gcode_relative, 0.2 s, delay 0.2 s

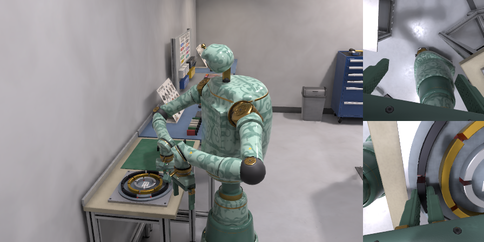R 320 -80 898, 1 0 -100, 96 -28 1, 12. L 337 297 1024, 0 0 -100, 27 -96 0, 110. Base. Camera 634 1437 1804, -24 -91 -35, -96 26 -3

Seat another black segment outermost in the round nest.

T1 G91 G1 X-0.3 Y0.2 Z-3.6 A-0.5 B0.2 C0.0 S0.0
